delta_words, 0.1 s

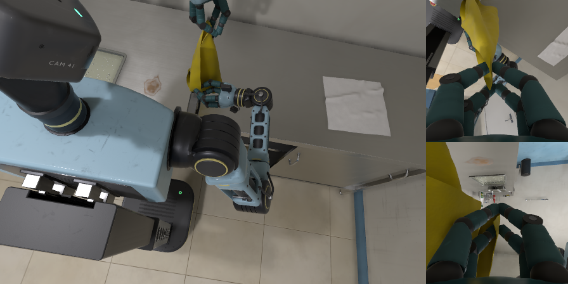R 24 740 460, -89 35 30, -32 -1 -95, 0, tips 18 -3 132, 19 7 134, -19 8 132, -19 -4 132. L 49 486 501, 31 93 -17, 86 -20 46, 0, tips 19 -2 130, 19 -14 130, -19 -7 131, -19 3 131. Camera 1822, 9 93 35, 100 -9 0

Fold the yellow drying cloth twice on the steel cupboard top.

R up 14 near 1t500523486i500465476m500469478r500533477 L up 15 near 1 open 1t500483488i500529483m500530480r500471479
